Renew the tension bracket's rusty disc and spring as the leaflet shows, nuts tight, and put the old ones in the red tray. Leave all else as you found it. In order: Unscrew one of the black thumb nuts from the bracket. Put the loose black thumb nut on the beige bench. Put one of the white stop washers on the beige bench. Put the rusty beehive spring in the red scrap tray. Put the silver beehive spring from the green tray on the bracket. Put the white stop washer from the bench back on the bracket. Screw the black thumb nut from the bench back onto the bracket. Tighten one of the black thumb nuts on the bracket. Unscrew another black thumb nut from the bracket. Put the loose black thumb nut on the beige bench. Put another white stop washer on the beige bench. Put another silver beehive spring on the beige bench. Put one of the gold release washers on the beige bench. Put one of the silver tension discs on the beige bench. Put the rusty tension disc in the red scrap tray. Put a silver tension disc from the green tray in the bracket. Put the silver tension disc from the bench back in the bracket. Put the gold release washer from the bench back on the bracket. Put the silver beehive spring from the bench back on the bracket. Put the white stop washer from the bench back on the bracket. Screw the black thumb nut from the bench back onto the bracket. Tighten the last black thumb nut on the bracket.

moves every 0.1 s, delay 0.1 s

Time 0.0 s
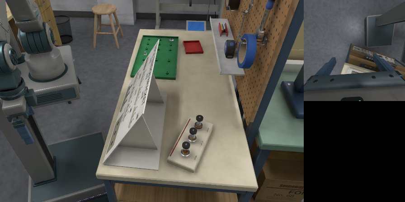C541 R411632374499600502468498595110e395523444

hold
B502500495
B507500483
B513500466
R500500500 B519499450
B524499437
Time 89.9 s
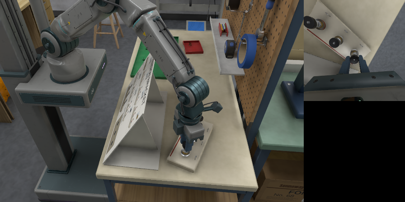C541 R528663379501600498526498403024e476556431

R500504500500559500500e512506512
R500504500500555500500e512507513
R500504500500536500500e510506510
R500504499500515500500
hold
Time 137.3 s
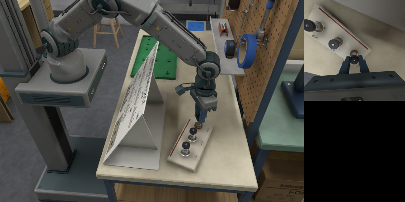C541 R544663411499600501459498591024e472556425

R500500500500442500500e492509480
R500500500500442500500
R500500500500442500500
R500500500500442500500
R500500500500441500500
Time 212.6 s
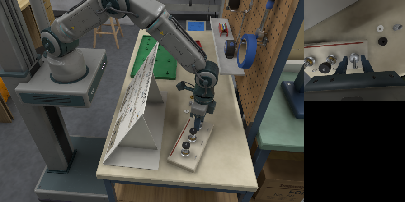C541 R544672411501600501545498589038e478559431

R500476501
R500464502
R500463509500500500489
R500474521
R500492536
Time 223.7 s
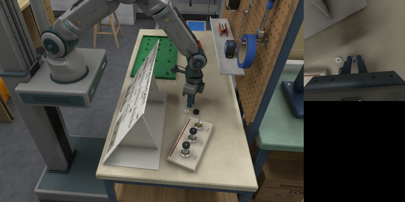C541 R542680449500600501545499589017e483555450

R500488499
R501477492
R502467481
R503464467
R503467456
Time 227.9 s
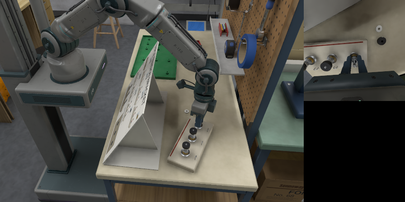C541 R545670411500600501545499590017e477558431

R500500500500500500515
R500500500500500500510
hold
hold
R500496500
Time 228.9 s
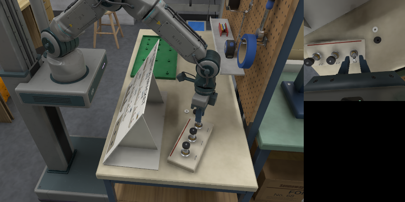C541 R544660411501600501545498589027e474554433

R491493532
R488508542500500500497
R487519546
R487525544
R490529534
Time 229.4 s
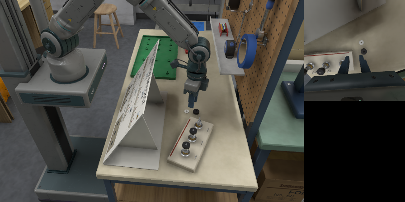C541 R539661430501600501545499589028e472546441

R494531521
R497527509
R499519503
R499511500
hold
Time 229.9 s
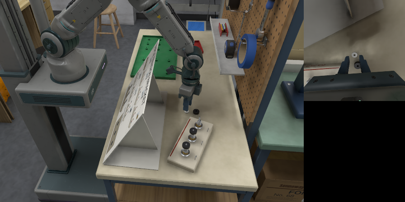C541 R537674438501600501545499590028e477550445

R500501500
hold
hold
R500504500
R500508500
R500511500
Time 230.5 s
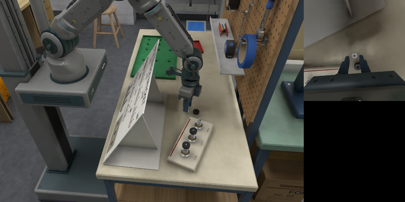C541 R537676438501600501545498589028e478551444

R500510500
R500508500
R500506500
hold
R500501500
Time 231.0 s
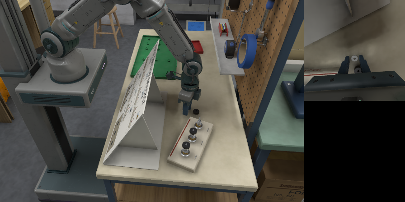C541 R537680438501600501545498589028e480553444

hold
hold
R500500500500500500481
hold
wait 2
R500496500
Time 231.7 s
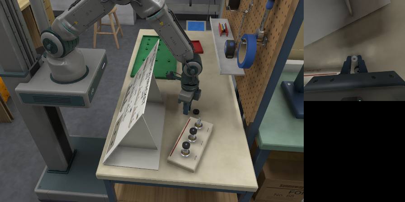C541 R537680438501600501545498590018e480554444

R500490500
R500478499
R500467498
R503460489
R506462476
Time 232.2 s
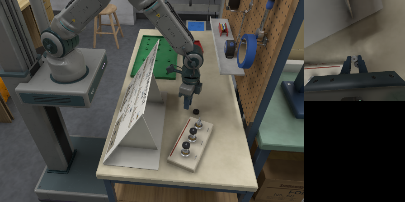C541 R537667436501600501544498590018e474547445

R510468463e488497482
R512473456
R513478456
R512483461
R510490471
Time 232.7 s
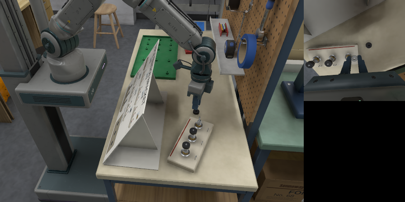C541 R543654416501600502545498589018e471548436

R506497481
R503501490
R501501496
hold
hold
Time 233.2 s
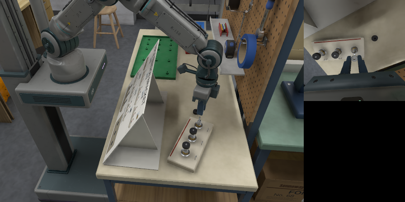C541 R545653411501600501545498590018e472550434

R500507500
R500514500
R500517501
R500513501
R500509500
R500507499
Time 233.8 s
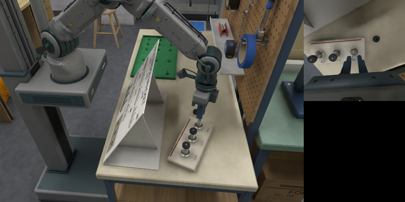C541 R545659411501600501545498589018e473553433

hold
hold
R500501500
hold
R500503500
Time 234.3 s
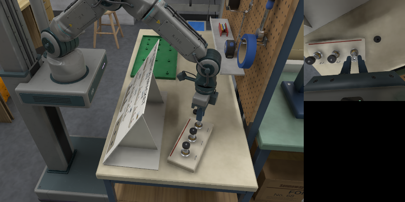C541 R545661411501600501545498589018e474554433

R499507500
R499509500
R500509501
R500507500
R500504500
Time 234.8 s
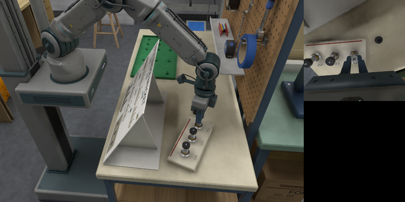C541 R544665411501600501545498589018e475555432

hold
hold
R500500500500500500514
R500500500500500500510
hold
hold
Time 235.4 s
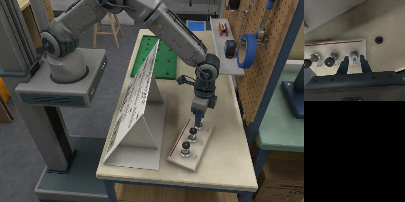C541 R544665411501600501545498589032e475555432

R500499500
R500493500
R500486501
R500478505
R501475512500500500506
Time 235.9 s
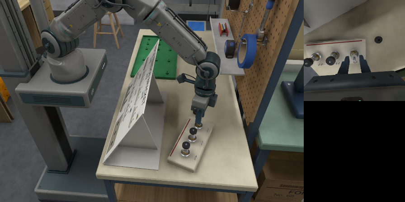C541 R544663411501600501545498589028e475554433

R501485526
R502502537
R503519542
R503528540
R502530533
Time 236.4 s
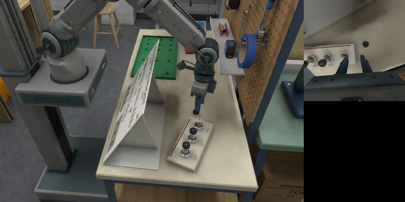C541 R545659425501600501545499590034e475550440

R501527524
R501520513
R500514505
R500507501
R500502500
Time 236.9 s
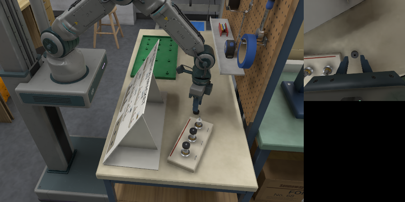C541 R546672435501600501545499589034e480554444

hold
hold
R500504500
R501509500
R501514500
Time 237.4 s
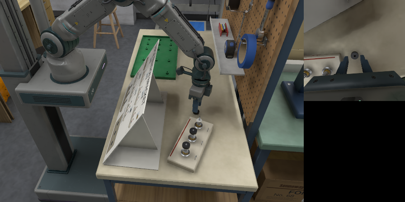C541 R546673435501600501545498589034e481555444

R501516500
R500514500e505509494
R500509500e503506495
hold
R500501500
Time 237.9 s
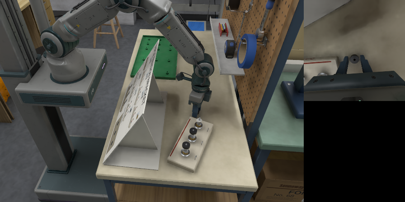C541 R546680435501600501545498590034e484559442

hold
hold
R500500500500500500474
hold
hold
hold
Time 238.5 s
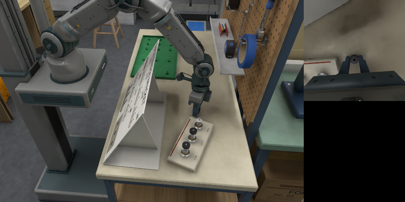C541 R546680436501600501545498590024e484559442

R499499500
R499494500
R500488500500498500500
R500483500500489500500
R500482499500477500500
R500481497501463500500
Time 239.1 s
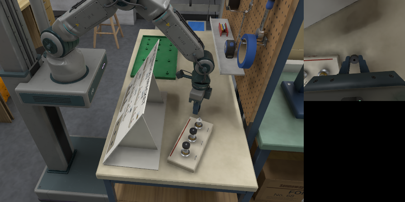C541 R546676436501600501539499592024e482557442

R500481496501452501500
R499483493500446501500
R499484491500445500500
R499485488500445500500
R499485487500445500500
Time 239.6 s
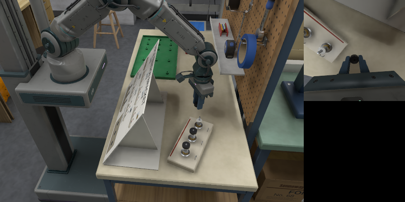C541 R546665432499600502450498587024e474554431

R499487487500445500500
R499487486500445500500e487506475
R499488485500444500500
R499488484500444500500
R499489485500445500500
